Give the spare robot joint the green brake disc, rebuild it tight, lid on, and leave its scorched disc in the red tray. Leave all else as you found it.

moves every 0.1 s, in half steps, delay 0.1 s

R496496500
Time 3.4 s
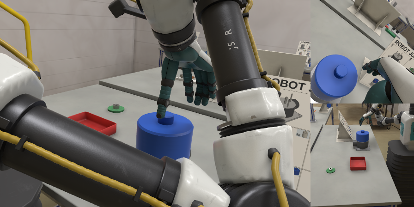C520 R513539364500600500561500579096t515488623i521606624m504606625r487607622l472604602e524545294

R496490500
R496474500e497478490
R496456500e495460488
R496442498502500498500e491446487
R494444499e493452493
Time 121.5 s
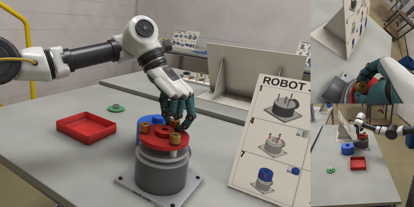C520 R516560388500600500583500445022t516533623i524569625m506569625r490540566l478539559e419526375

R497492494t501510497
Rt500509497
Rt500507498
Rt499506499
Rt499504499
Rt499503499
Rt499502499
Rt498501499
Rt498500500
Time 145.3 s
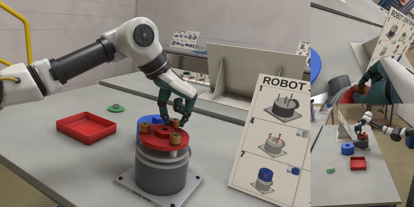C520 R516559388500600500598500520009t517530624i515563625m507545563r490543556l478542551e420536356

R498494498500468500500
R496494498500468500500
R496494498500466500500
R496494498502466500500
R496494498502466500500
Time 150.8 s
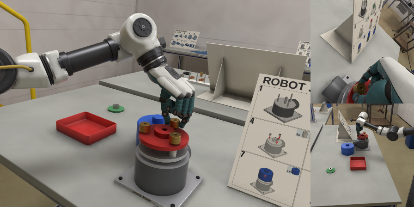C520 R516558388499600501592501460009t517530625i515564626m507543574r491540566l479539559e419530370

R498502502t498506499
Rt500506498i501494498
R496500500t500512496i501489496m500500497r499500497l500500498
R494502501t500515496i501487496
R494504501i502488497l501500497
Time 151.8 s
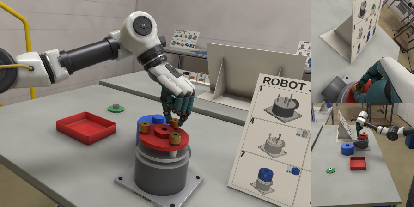C520 R516558388499600501592501460004t515533625i516560626m507544569r490541560l479540555e419530370

Rm500500497r500501497l500501498
hold
Rm500500497r500501498l500501498
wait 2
Rm500501498r500501499l500501499
hold
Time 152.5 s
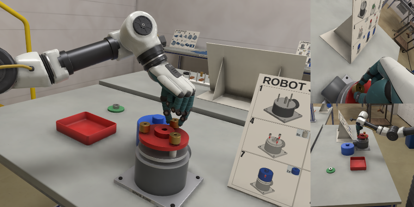C520 R516558388499600501592501460004t515533625i516560626m506545563r490543556l479541551e419530370

hold
R496496498500494498500
R496496498500476500500
R496496498500458500500
R498496498500448500500
R498496498500446498500
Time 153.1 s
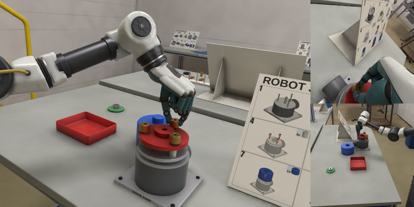C520 R516558388499600500598501478004t518534625i516560626m506545562r490543556l479542551e419532366

R496496500500448500500
R496496500500450500500t494512496i502488496
R498496502502450500500
R498496500502448500500t491511496
R498496500502446500500
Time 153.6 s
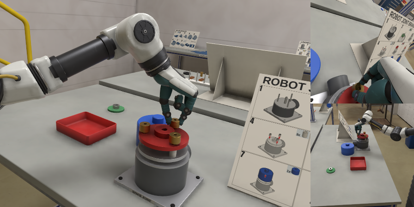C520 R516558388499600500598501521004t519534625i515560626m506545562r490543556l479542551e420535356

R498496498500444500500
R498496498500446500500
R498496496500460500500
R498496496500480500500
hold
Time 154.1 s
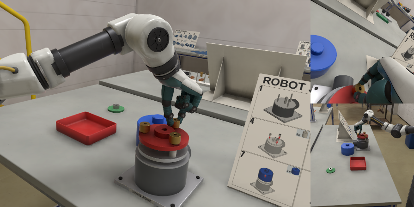C520 R516558388499600500581501559005t515533625i516560626m506545562r490543556l479542551e423530352

hold
R496496498500500500500
hold
R496494498
R498494498
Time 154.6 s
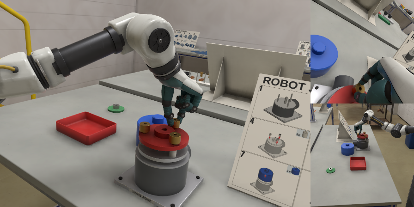C520 R516558388499600500580501560004t515533625i516560626m506545562r490543556l479542551e423529352

hold
R498492498
hold
R496496498
hold
hold
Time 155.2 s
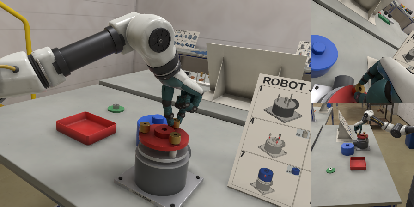C520 R516558388499600500580501560005t514533625i516560626m506545562r490543556l479542551e423529352

hold
Rt498512497
hold
hold
hold
hold
hold
R498496498t502512496
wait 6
Rt500509498i501492498
Rt500503499i500498499
Rt500499500i500501500
Rt500497500i500503500
Rt500495500i500505500m500500501
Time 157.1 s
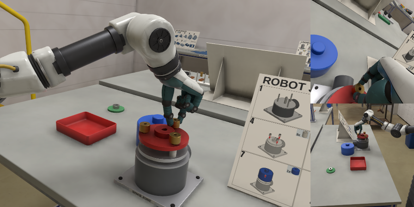C520 R516557388499600500580501560007t516531625i516561626m506545562r490543556l479542551e423529352

Rt499490499i499510499m500500502r500499502l500498503
Rt499493499i499508499m500499507r500498506l500498505
Ri499504500m500500506
Rt499498500m500500506r500499506l501499505
Rm500500505r500499505l501500504
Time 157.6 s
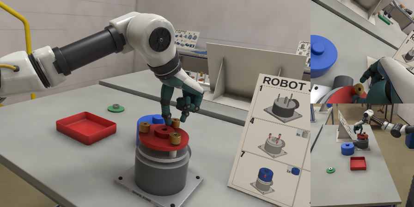C520 R516557388499600500580501560018t516525624i515571626m507545569r490541561l478539556e424529352

Rm500499505l501500503
hold
Rt499498501
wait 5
R494496499
hold
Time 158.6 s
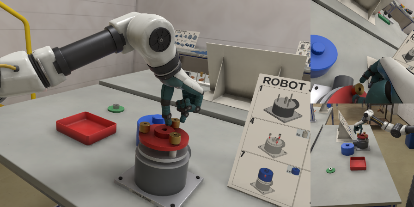C520 R516557388499600500580501560016t516526624i515570626m507544574r490540566l479539559e423529352

hold
R496496498
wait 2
R496496498500512500500
R496496498500532500500
R496498500500548500500
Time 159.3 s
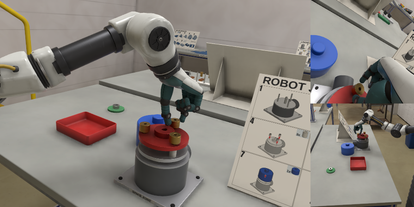C520 R516557388499600500582501558016t516526624i515570626m507544574r490540566l479539559e423530352

R496498500500554500500
R494496501500554498500t499498500
R494496501500552498500
R494496501500552500500
R496494502500550500500
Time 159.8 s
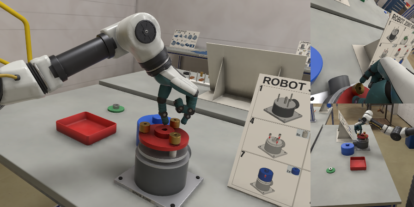C520 R516557388499600500598501518018t515524625i515570626m507544574r490540566l479539559e421535356

R496494500500552500500
R496496500500552500500
R496496500498554500500
R498496500498548500500
R496496500498530498500
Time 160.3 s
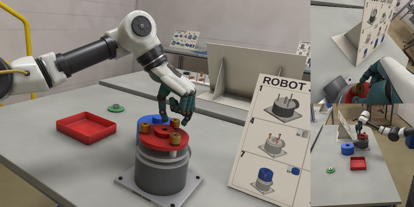C520 R516557388499600501596502473018t515524624i515570626m507544574r490540566l479539559e419532367

R496496498
hold
hold
hold
hold
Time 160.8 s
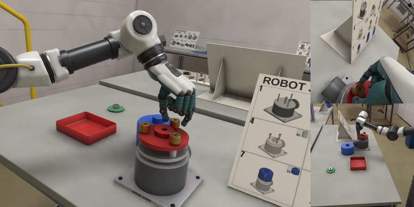C520 R517557388500600500592501460018t515524624i515570626m507544574r490540566l479539559e419530371

hold
Rt500506500i500493500
hold
Ri500493500
Rt500505500i500497500
Rt500503499i501494498
Rt501507498i502490497m500500498r500501498l500500498
Rt501510497i502488496m500500497r500500497
Rr500500497l501500497
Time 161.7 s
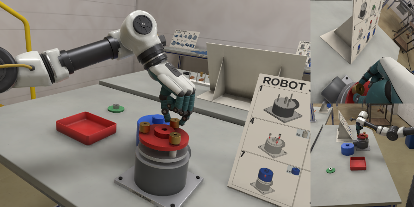C520 R517557388499600500592501460010t515529624i515563626m507544573r490540565l479539558e419530371

Ri502488497m500500497r500500497
Rm500500497r500500497l501500498
Rm500500497r500500497l500500498
Rm500500497r500500497l500500498
hold
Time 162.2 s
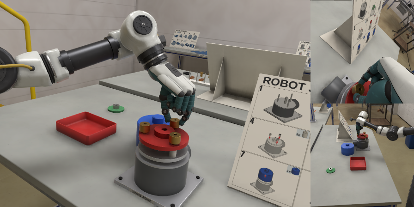C520 R517557388500600500592501460009t515529624i516563626m507544569r490540560l479539555e419530371

Rm500500497r500501497l500501498
hold
Rm500500497l500501498
hold
Rm500501498r499501499l500501499
hold
hold
Rr500502499
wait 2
R496496500502494500500
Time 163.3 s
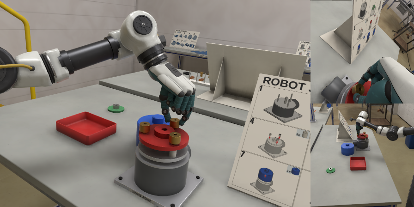C520 R517557388500600500592501460010t515529624i516563626m507545563r490543556l478541551e419530371

R496496500502474500500
R496496498500456500500
R496496498500446500500
R496496500500446500500
R496494500500448500500
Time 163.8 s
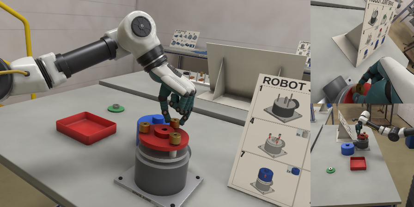C520 R516557388499600500599501484010t517530624i516563626m507545563r490543556l478541551e419533364

R496494498500450500500t497509497
R496494498500450500500
R496494498502448500500
R496494498502446500500
R496494498500444500500
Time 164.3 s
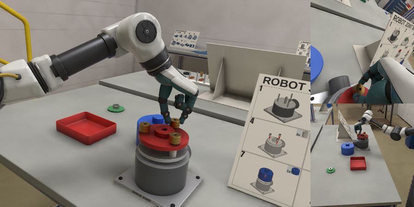C520 R516557388499600500596501528010t516529624i516563626m507545563r490543556l478541551e421534355

R496494498500446500500
R498494498500464500500
R496494498502484500500
R496494498
hold
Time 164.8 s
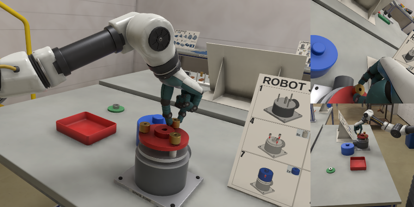C520 R516557389499600500580501560010t515529624i516562626m507545563r490543556l478541551e423529352

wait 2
R494494499
hold
R494492499
R496492498
R496490498
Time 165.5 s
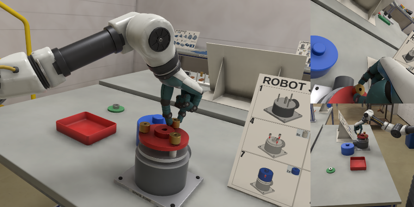C520 R516557389499600500580501560010t515529624i516562626m507545563r490543556l478541551e423530352

R494494499
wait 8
Rt501510498
R496496498
hold
hold
hold
hold
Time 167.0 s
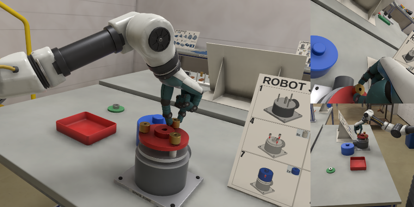C520 R516557389499600500580501560010t515529624i516563626m507545563r490543556l478541551e423529352

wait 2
Rt500505499i500494498
Rt500501500i500499500
Rt500498500i500502500
Rt500496500i500504500
Rt500493500i500508500m500500502r500499502l500499502
Rt500495500i500506499m500499506r500498504l500499503
Rt500498500i500503499m500498507r500499505l500499504
Rm499499507r500499505l501499505
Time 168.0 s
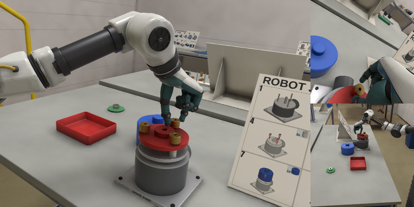C520 R516557389499600500580501560018t516525624i516571626m507544567r490542559l478540553e423529352

Ri499499500m499500505r500499505l501499504
Rr500499505l501499504
Rm500500502
hold
Rm500500501
hold
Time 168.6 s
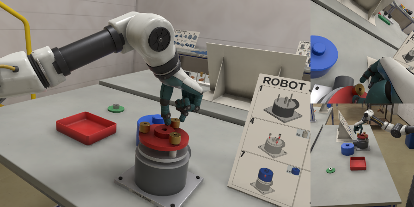C520 R516557389499600500580501560017t516525624i515570625m506543574r490540566l478539559e423529352

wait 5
R496494498
hold
hold
hold
R496496500500504500500
R496496500500522500500
R496496500500540500500
R494496501500552500500
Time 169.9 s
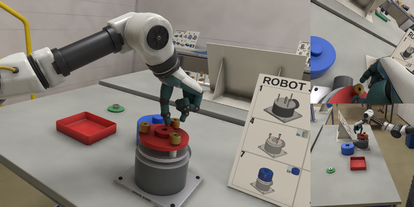C520 R516557388499600500585501552017t515525624i515570625m506543574r490540566l478539559e423530352

R494496501500554498500
R496496500500554498500
R496496500500552500500
R496496500500550500500
R496496500500550500500
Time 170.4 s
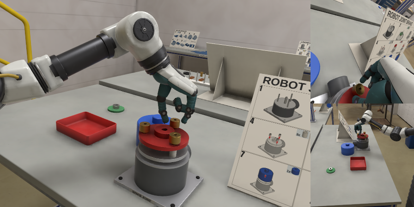C520 R516557388499600501600501509017t515524624i515570625m506543574r490540566l479539559e420535357

R496496498498552500500
R496494498498554500500
R496496500500554500500
R496496500500540500500
hold
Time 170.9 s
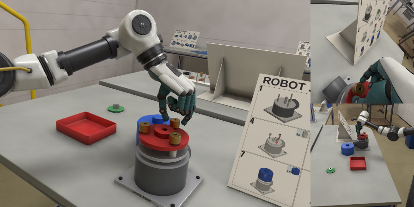C520 R516557388499600502594501465017t515524624i515570625m506543574r490540566l479539560e419531368

hold
hold
hold
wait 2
Rt499504500i500495500
hold
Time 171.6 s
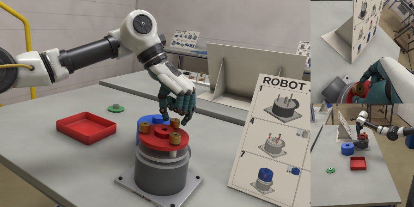C520 R516557388499600501592501461017t515524624i515570625m506543574r490540566l479539560e419530370

Rt500504500i500495500
Rt500504500
Rt500504500i500499500
Rt501501499i501496499
Rt501505498i501492498m500500499r500500498l500500499
Rt501509498i502488497m500500497r500500497l501500497
Rt501506499i501492498
Rt500503500i500496499m500500497r500500497
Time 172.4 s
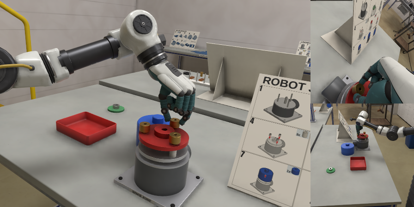C520 R516557388499600501592501461010t515529624i515564625m506543573r490540564l479539558e419530370

Rm500500497r500500497l500500498
Rm500500497
Rr499501498l500501498
Ri501495499
hold
hold
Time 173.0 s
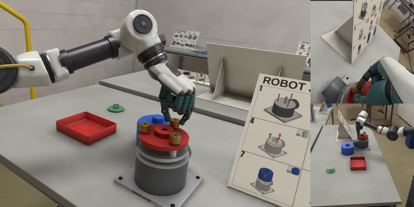C520 R516557388499600501592501461011t515529624i515565625m506543568r490541560l479540554e419530370

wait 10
R494496499500494498500
R496496498500476498500
R496496498500458500500
R496496498500450500500
R496496500500448500500
R496496500500448500500
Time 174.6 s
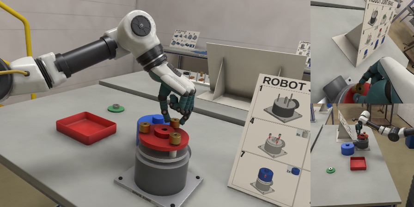C520 R516557388499600500599501484010t515529624i515565625m506543568r490541560l479540554e419533364

R496494500500448500500t500504499i501494499
R496494500502450500500i501493499m500501499
R496494500502448500500
R496494500502446500500t500504499i501493498r500501499
R496496498500446500500t500505499m500500499
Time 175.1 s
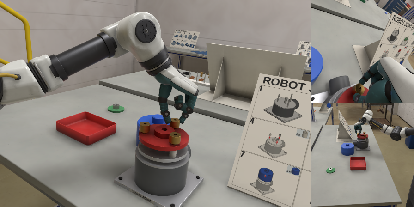C520 R516557388499600500596501528010t515529624i515564626m506544567r490541560l479540554e421534355

R496494498500446500500t500506499i501493498l500501499
R496494498500462500500m500500499r500500499
R496494500502482500500t500507498i501492498m500500499r500500498l500501499
Rm500500498l500500498
Rt500508498i501491498r500501498
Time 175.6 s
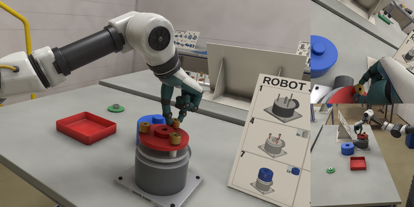C520 R516557389499600500580501560010t515529624i515564625m506544566r490542559l478541553e423529352

Rm500501498l500500499
Rr500501499l500501499
hold
Rm500500499r500500499
Rt500509497
R496494500i502491497
R496492500
Rt500510498i502490497
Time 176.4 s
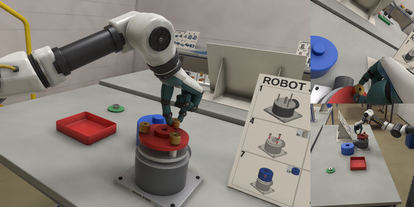C520 R516557389499600500580501560010t515529624i515563625m506545563r490543556l478542551e423529352

Ri501491497
R494490501
hold
R496496498
R496496498
hold
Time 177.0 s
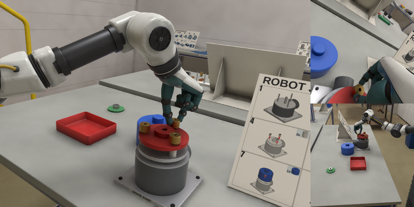C520 R516557389499600500580501560010t515529625i515562625m506545563r490543556l478542551e423529352

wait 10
R496496500
hold
hold
hold
Rt501505499i501495499
Rt500501500i500499500
Rt500498500i500502500
Rt500496500i500504500
Rt500495500i500506500m500499502r500499502l500499501
Rm500499506l501498503
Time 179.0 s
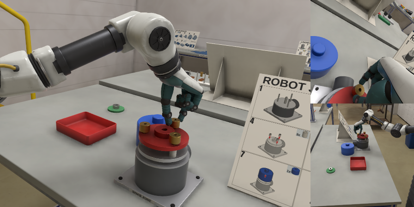C520 R516557389499600500580501560015t515526625i515566625m506545563r490543556l478542551e423529352

Rt501498500r500498506l501498506
Rm500500506r500498506l501498506
Rm500500506r500499506l501499505
Rt499500500r500500504
Rm500500503
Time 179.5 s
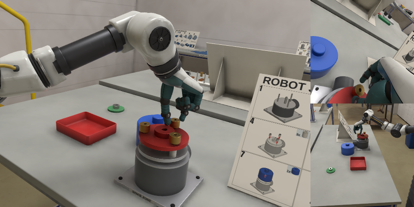C520 R516557389499600500580501560018t516524625i515570625m507543572r490540564l478539558e423529352

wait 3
Rt500499500m499500501
hold
hold
R496496498500510500500
R496496498500530500500
R494496499500548500500
R494496501500554500500
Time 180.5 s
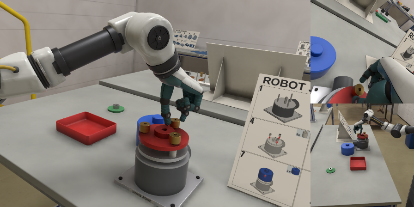C520 R516557388499600500585501553018t515524624i516570625m506543574r490540566l479539559e423530352

R496496500500554500500
R496496500500552500500
R496496500500552498500
R496496500498550498500
R496496500498552500500
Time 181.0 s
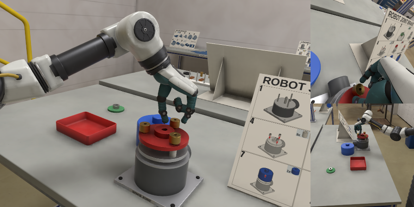C520 R516557389499600501599501510018t515524625i515570625m506543574r490540566l479539559e420535358

R496496500500552500500
R496496500500554500500
R496496498500550500500
R496494498500532500500
hold
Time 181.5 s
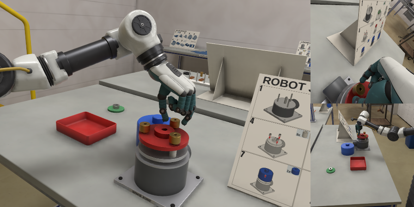C520 R517557388499600502594501466018t515524625i515570625m506543574r490540566l479539559e419531369

hold
R496496498
hold
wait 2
Rt500506500i500495500
hold
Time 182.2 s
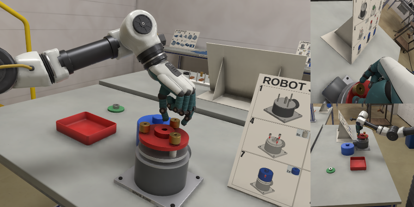C520 R516557388500600502592501461018t515524625i515570625m506543574r490540566l479539559e419530370

Ri500495500
Rt500505500i500495500
Rt500502499i500498499
Rt501506498i501494498m500500498r500500499l500500499
Rt501510497i501490497m501500497r500500497l500500497
Rl501500497
Rm500500497r500500497
Rm500500497r500500497l501501498
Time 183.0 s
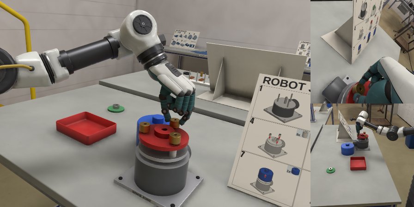C520 R516557388499600502592501461009t515530624i515564625m507544572r490540563l479539557e419530370

Rm500500497l500500498
Rm500500497r500500497l500500498
Rm500500497r500500497l500500498
hold
Rm500500497r500501498l500501498
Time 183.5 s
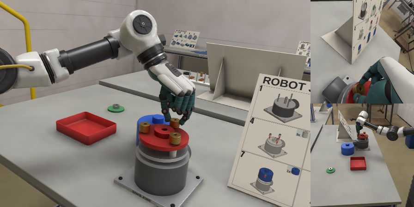C520 R516557388500600502592501461009t515530624i515564625m506544567r490540559l479539554e419530370

hold
hold
Rm500501498r499501499l500501499
hold
hold
Rr500501499l500501500
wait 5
R496494498500496500500
